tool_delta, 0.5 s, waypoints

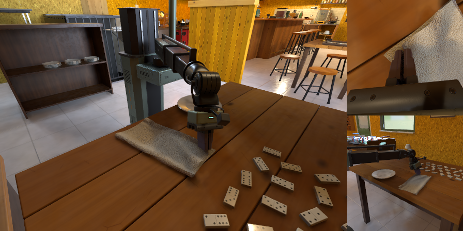R 97 334 399, 0 93 -38, -91 -15 -39, 2. Camera 359, 0 50 86, 100 -1 0

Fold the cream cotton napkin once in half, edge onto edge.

R499500504518496503502
